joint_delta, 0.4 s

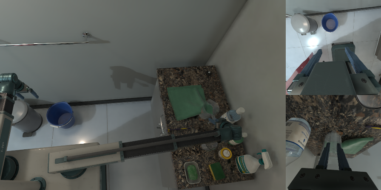R joints 87 238 219 35 -88 -87, 240 -1026 970, 58 1 -82, 0 100 1, 22. L joints 0 64 5 0 -90 0, 520 169 928, 0 0 -100, 0 -100 0, 80. Torso joints 677. Camera -75 -443 2075, 43 -12 -90, -11 -99 7

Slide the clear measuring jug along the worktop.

R505500509504498496478
